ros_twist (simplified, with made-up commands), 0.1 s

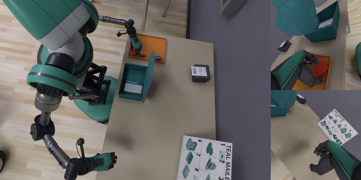R 323 -492 931, 1 0 -100, 96 27 1, 38, tips 15 20 125, 21 73 125, 4 73 125, -12 74 122, -28 76 109. L 353 284 799, 1 -1 -100, -69 73 -2, 39, tips 15 -12 124, 24 -69 126, 6 -64 126, -10 -40 67, -22 -39 60. Base. Camera 419 -379 1756, -1 33 -94, 98 17 5

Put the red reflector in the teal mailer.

right_twist: {linear: {x: 0.000, y: 0.000, z: 0.000}, angular: {x: 0.00, y: 0.00, z: 0.00}}
right_gripper: {position: 0.038}
right_thumb: {thumb_x: 0.000, thumb_y: 0.000, thumb_z: 0.000}
right_index: {index_x: 0.000, index_y: 0.000, index_z: 0.000}
right_middle: {middle_x: 0.000, middle_y: 0.000, middle_z: 0.000}
right_ring: {ring_x: 0.000, ring_y: 0.000, ring_z: 0.000}
right_little: {little_x: 0.000, little_y: 0.000, little_z: 0.000}
left_twist: {linear: {x: 0.000, y: 0.000, z: 0.000}, angular: {x: 0.00, y: 0.00, z: 0.00}}
left_gripper: {position: 0.022}
left_thumb: {thumb_x: 0.000, thumb_y: -0.070, thumb_z: -0.020}
left_index: {index_x: 0.001, index_y: 0.031, index_z: -0.010}
left_middle: {middle_x: 0.000, middle_y: 0.029, middle_z: -0.025}
left_ring: {ring_x: 0.000, ring_y: 0.000, ring_z: -0.010}
left_little: {little_x: 0.009, little_y: 0.001, little_z: -0.027}
cmd_vel: {linear: {x: 0.000, y: 0.000}, angular: {z: 0.00}}
